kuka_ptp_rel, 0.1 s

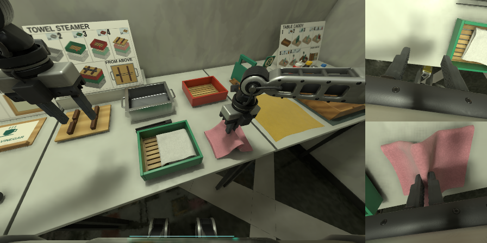R joints 93 48 -104 112 -93 78 -132, 406 -186 76, 0 0 -100, 27 -96 0, 9. L joints 106 69 -85 126 -74 103 -109, 330 265 232, 0 0 -100, 22 -98 0, 55. Torso joints 433. Base. Head 0 49. Camera 118 0 453, 66 0 -75, 0 -100 0

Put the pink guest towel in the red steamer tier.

R: PTP_REL {A1 1.61, A2 0.01, A3 0.46, A4 0.03, A5 1.62, A6 1.15, A7 -0.20}
R: GRIP(5.0)
L: PTP_REL {A1 -0.18, A2 0.08, A3 -0.11, A4 0.13, A5 -0.21, A6 -0.20, A7 -0.01}
SET_torso({t1 1.5})
